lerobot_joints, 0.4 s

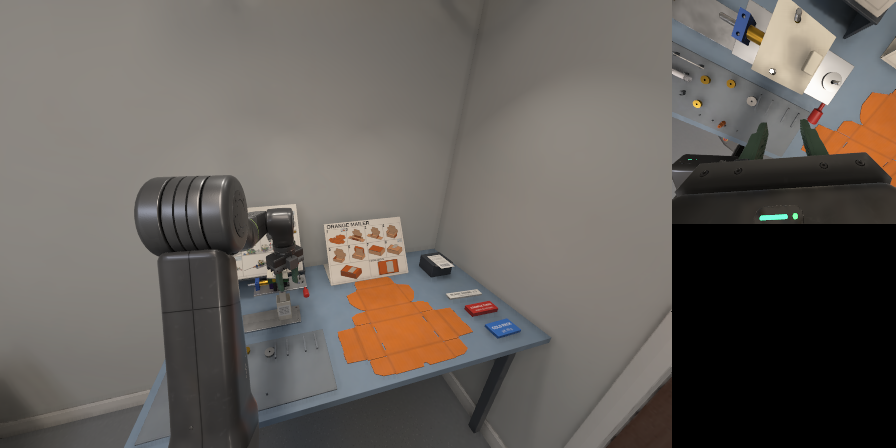R joints 30 32 75 0 73 -38, 474 -316 229, 0 0 -100, 14 -99 0, 46. Torso joints 416. Camera -97 -59 707, 71 -58 -40, -63 -78 0
{"j1.pos": 30.1, "j2.pos": 31.7, "j3.pos": 74.6, "j4.pos": 0.0, "j5.pos": 73.4, "j6.pos": -38.5, "grip.pos": 42, "t1.pos": 416.2}

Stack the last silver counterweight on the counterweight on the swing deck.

{"j1.pos": 25.6, "j2.pos": 30.3, "j3.pos": 90.3, "j4.pos": 0.0, "j5.pos": 59.2, "j6.pos": -60.0, "grip.pos": 42, "t1.pos": 416.2}
